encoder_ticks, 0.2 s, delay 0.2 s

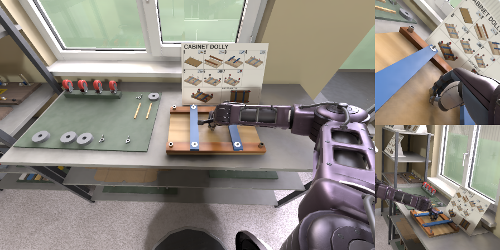R joints 76 57 -99 106 37 -63 82, 526 -244 32, 0 -1 -100, 97 -26 0, 8, tips 13 29 104, 20 49 105, 5 51 105, -8 34 51, -17 33 46. Torso joints 576. Base. Head -15 49. Camera 126 -23 554, 63 -17 -75, -26 -97 0
2908,2696,926,3258,2471,1333,2983,8,13,29,104,20,49,105,5,51,105,-8,34,51,-17,33,46,576,0,0,2048,1878,2605

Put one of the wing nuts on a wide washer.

2958,2715,919,3292,2510,1307,2969,0,14,42,100,19,44,103,5,43,102,-8,34,49,-17,33,44,576,0,0,2048,1879,2605
